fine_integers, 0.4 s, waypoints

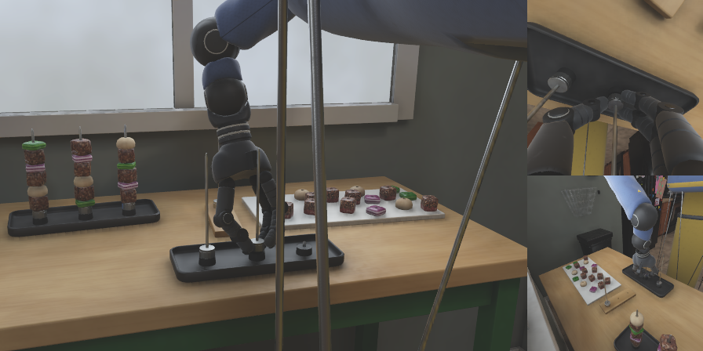R 624 -16 42, -37 -9 -93, 24 -97 0, 17, tips 0 -22 176, 15 19 177, -15 17 176. Camera -246 346 414, 89 -38 -26, -39 -92 2
62376,-1582,4226,30164,3692,-5894,1731,0,-2193,17605,1517,1873,17743,-1517,1704,17630

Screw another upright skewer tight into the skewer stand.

62436,-1875,4165,30648,-9209,-5925,41,0,-143,16748,1517,250,17139,-1517,502,17212
